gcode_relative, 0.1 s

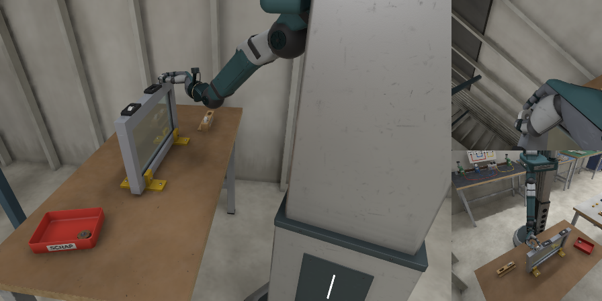R 279 695 1011, -29 95 7, 96 29 0, 13, tips 16 28 124, 15 67 125, 6 44 67. Base. Camera -577 40 1343, 77 36 -53, 42 -91 -2

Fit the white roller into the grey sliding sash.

G91 G1 X0.0 Y0.0 Z0.0 A0.0 B0.0 C0.0 S0.0
